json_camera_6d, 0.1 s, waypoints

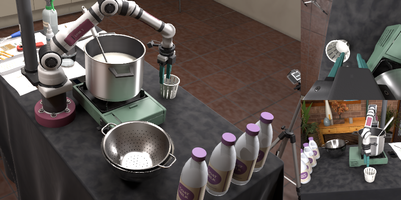R 66 -97 1703, -2 77 64, -60 50 -62, 40. Camera 1044, 7 -80 -59
{"arm": {"position": [0.066, -0.097, 1.703], "rotation": [0.796, 0.403, -0.451, -0.605, 0.502, -0.618], "gripper": 0.040}}

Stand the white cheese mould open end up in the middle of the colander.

{"arm": {"position": [0.064, -0.100, 1.709], "rotation": [0.796, 0.407, -0.448, -0.605, 0.506, -0.615], "gripper": 0.040}}
